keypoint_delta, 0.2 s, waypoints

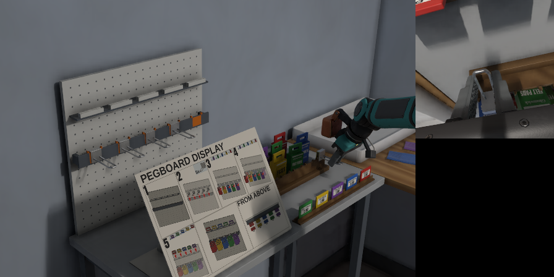R 419 796 1655, -34 87 35, -72 0 -70, 21. Camera 1672, 0 40 92, 100 0 0

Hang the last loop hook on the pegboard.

R486453494493500494506500507
